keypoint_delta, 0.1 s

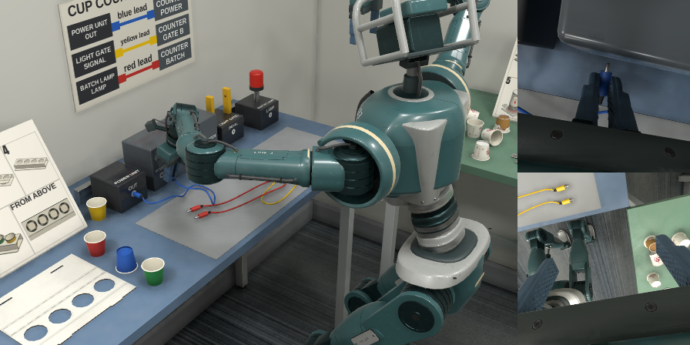R 291 586 1846, 0 100 0, 58 0 82, 110. L -258 894 1584, -27 95 18, 57 0 82, 11. Base. Camera 940, -1 49 87, 100 2 0

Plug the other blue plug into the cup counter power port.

L498498502494500492506500510 B500500500
